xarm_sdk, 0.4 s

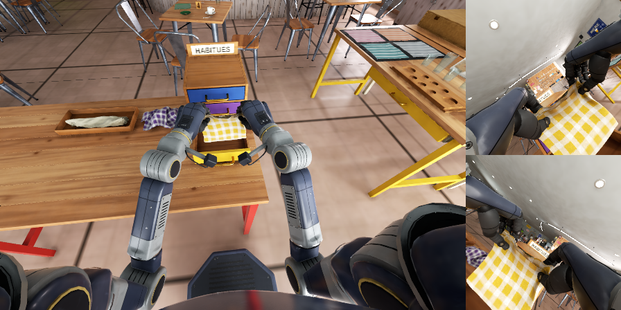R 533 -75 272, 70 26 -67, 63 23 74, 0, tips 15 44 122, 17 58 126, 4 55 125, -13 49 121, -27 51 110. L 536 35 273, 69 -28 -67, -62 25 -74, 0, tips 17 -43 122, 16 -58 126, 4 -55 125, -12 -49 122, -27 -51 110. Base. Head -6 54. Camera 105 -7 662, 58 -6 -81, -10 -100 0
right.set_servo_cartesian([533.4, -74.6, 272.3, 132.0, 0.0, 110.2])
right.set_gripper_position(0)
right.move_thumb(15.1, 43.9, 122.0)
right.move_index(17.0, 57.7, 126.3)
right.move_middle(4.0, 55.0, 124.9)
right.move_ring(-12.6, 49.2, 121.5)
right.move_little(-27.2, 51.2, 109.6)
left.set_servo_cartesian([535.6, 34.6, 272.9, -132.2, 0.0, -111.8])
left.set_gripper_position(0)
left.move_thumb(16.8, -43.1, 122.3)
left.move_index(15.9, -57.6, 126.4)
left.move_middle(3.9, -54.6, 125.2)
left.move_ring(-12.3, -48.5, 121.7)
left.move_little(-27.4, -51.0, 109.6)
base.move(0.0, 0.0, 0.0)
head.move(-5.6, 54.4)

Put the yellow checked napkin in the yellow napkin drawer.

right.set_servo_cartesian([548.7, -71.7, 267.6, 132.0, 0.0, 110.2])
right.move_thumb(19.1, 66.8, 110.2)
right.move_index(19.4, 36.7, 118.2)
right.move_middle(4.5, 47.3, 120.9)
right.move_ring(-12.6, 49.8, 121.5)
right.move_little(-27.3, 51.5, 109.5)
left.set_servo_cartesian([550.4, 37.7, 267.9, -132.2, 0.0, -111.5])
left.move_thumb(18.7, -67.2, 110.2)
left.move_index(19.7, -35.9, 117.7)
left.move_middle(4.3, -47.0, 121.4)
left.move_little(-27.4, -50.9, 109.6)
base.move(-0.1, 0.1, 0.0)
